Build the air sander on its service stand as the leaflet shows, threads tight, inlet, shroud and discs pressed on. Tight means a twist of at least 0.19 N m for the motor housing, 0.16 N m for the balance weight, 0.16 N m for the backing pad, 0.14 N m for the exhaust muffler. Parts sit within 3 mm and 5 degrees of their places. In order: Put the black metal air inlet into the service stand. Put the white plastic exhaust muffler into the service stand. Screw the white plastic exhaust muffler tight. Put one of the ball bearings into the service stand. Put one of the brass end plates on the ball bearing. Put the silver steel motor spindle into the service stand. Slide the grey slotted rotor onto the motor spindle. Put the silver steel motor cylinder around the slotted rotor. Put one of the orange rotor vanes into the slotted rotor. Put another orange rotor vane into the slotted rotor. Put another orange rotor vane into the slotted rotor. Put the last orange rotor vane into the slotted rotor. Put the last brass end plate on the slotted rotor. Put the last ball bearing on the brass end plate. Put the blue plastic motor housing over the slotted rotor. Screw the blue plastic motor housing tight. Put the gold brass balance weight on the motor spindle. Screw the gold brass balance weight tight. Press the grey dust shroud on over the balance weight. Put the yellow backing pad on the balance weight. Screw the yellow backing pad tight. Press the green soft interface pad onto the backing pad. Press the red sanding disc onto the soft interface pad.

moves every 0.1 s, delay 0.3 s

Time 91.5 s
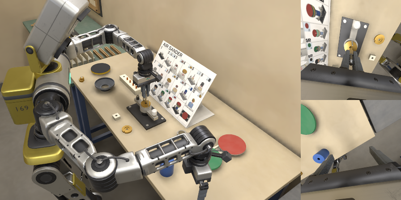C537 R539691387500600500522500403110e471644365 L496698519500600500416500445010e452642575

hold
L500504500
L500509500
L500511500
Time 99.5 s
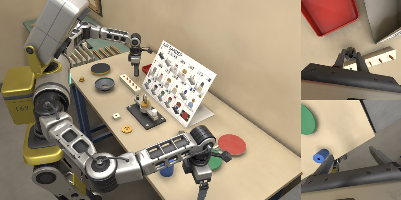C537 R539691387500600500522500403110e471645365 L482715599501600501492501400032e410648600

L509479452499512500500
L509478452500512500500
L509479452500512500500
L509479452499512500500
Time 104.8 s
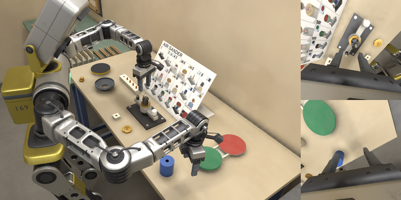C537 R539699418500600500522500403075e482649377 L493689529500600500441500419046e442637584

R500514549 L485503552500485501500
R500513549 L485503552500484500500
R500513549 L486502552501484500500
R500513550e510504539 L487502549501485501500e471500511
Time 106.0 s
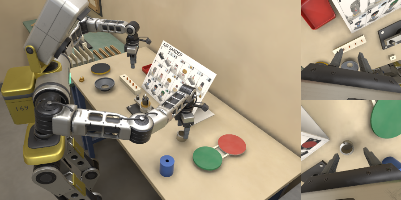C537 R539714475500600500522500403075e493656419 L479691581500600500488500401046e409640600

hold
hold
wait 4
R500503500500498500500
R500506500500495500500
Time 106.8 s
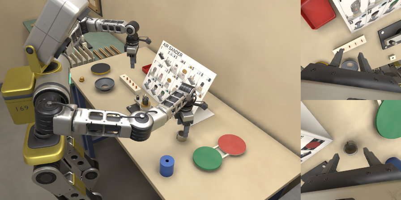C537 R539714477500600500522500403075e493656421 L479691581500600500488500401046e409640600

R500509500500492500500
R501510501500490500500
R501514501500492500500
R501517500500496499500
R500517499
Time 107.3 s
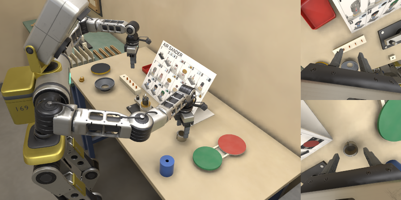C537 R539717477500600500531500405075e493658422 L479691581500600500488500401046e409640600

R500513500500500500500
R500507500
hold
hold
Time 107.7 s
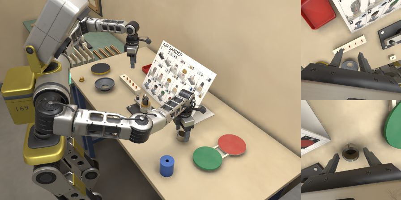C537 R540723477500600500536500407075e492660423 L479691581500600500488500401046e409640600

hold
R500500500500500500460
R500500500500500500460
R500500500500500500460
R500500500500500500490
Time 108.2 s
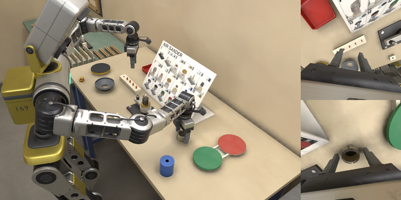C537 R540725477500600500536500407075e492661423 L479691581500600500488500401046e409640600

R500500500500500500490
R500500500500500500490
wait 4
R500493501500502500500
R499485501500506500500
R497477503500511500500
R494473506500516500500
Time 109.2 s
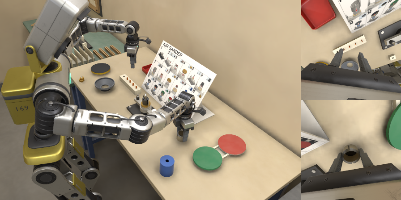C537 R540725477500600500536500407049e492661423 L479691581500600500488500401046e409640600

R489470511500518500500e503485499
R484471515500519500500
R480472519500519500500
R476473524500519500500
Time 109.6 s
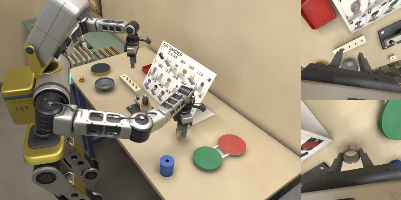C537 R538717478500600500521500402049e493658422 L479691581500600500488500401046e409640600

R472474527500519500500
R470476528500519500500
R471478528500520500500
R472480527500520500500
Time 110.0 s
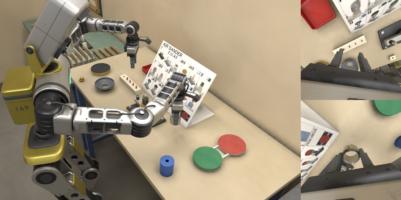C537 R530705486500600500493500400049e494653424 L479691581500600500488500401046e409640600

R472480527500519500500e497490518
R472479527500519500500e496489520
R470480529500519500500e495489525
R469481530501519500500 Le500501500
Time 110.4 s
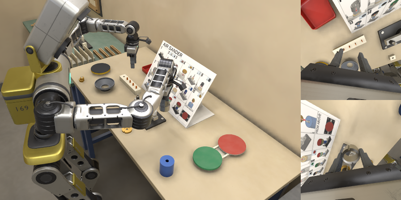C537 R517695498501600500465500406049e493650431 L479691581500600500488500401046e409640600

R472486527500519500500
R477490522500519500500
R483500516500518501500
R490505510501516500500
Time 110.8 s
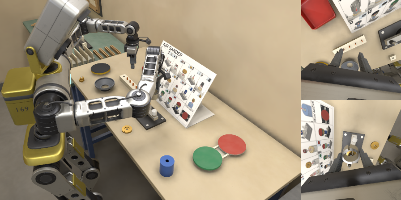C537 R505687511501600500440500420049e491645441 L479691581500600500488500401046e409641600

R495507505501512500500
R498506502500508500500
R499503501500504500500
hold
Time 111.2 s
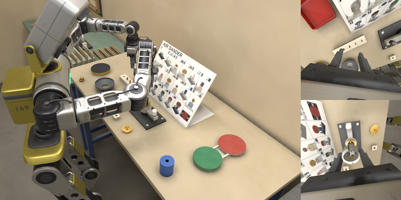C537 R497686518500600500421500439049e489644448 L479691581500600500488500401046e409640600

R500500499500500500500
hold
hold
hold
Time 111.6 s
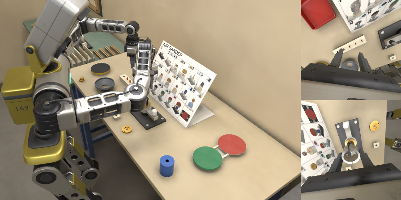C537 R496687519500600500416500445049e488646448 L479691581500600500488500401046e409640600

R500499500
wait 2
R500508501
R500517501500499500500
R500521500
R501518500
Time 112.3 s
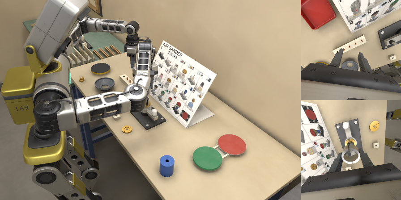C537 R496688519500600500416500445049e488646448 L479691581500600500488500401046e409640600

R500515500
R500512500
R500507500
hold
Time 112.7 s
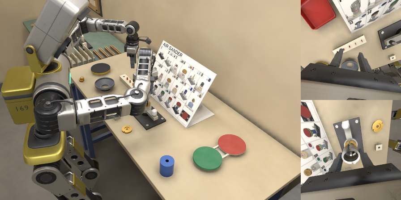C537 R496697519500600500417500444049e488651448 L479691581500600500488500401046e409640600

hold
hold
R500506500
R500513500
R500515500
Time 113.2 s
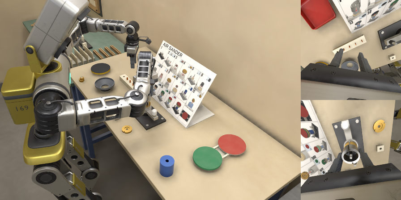C537 R496699519500600500417500444049e488652448 L479691581500600500488500401046e409640600

R500512500
R500507500
hold
hold
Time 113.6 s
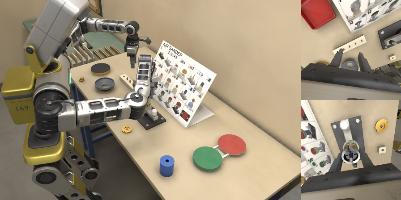C537 R497704519500600500417500444049e488654448 L479691581500600500488500401046e409640600

hold
R499500499500500500515
hold
R500500500
hold
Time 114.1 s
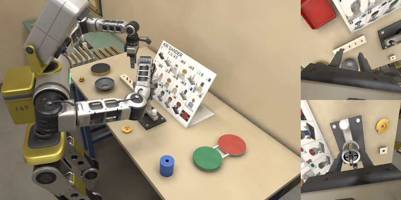C537 R497705519500600500417500444052e488655447 L479691581500600500488500401046e409640600

hold
hold
R500491500 L501503498500497500476
R500480500 L502506496500494500500
